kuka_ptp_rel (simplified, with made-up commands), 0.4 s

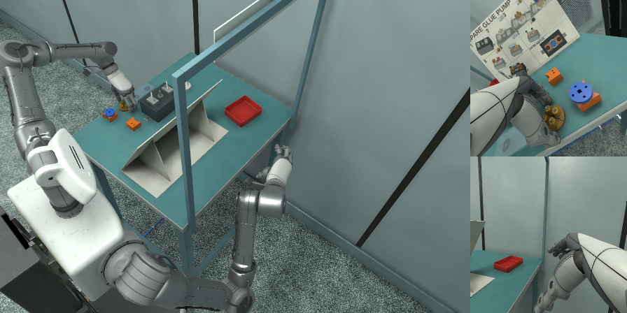R joints 27 24 -3 129 38 -74 41, 645 -167 164, 34 63 -70, 89 2 45, 104, tips 9 -10 133, 25 112 135, 7 113 135, -11 113 131. L joints 79 93 -97 89 145 -64 -92, 516 520 18, 0 0 -100, -12 99 0, 65, tips 12 -9 134, 26 -90 136, 7 -91 136, -11 -45 64. Torso joints 640. Base. Camera -19 -591 1220, 45 39 -80, 70 -71 5

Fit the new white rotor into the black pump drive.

R: PTP_REL {A1 0.06, A2 0.02, A3 0.02, A4 -0.01, A5 0.03, A6 -0.04, A7 0.03}
L: PTP_REL {A1 6.09, A2 2.34, A3 -1.31, A4 1.05, A5 -0.28, A6 -3.83, A7 3.26}
L: GRIP(64.4)
L: SET_thumb({thumb_x 0.1, thumb_y -1.6, thumb_z 0.0})
L: SET_middle({middle_x 0.0, middle_y 1.5, middle_z 0.0})
L: SET_ring({ring_x 0.1, ring_y 0.6, ring_z 3.3})
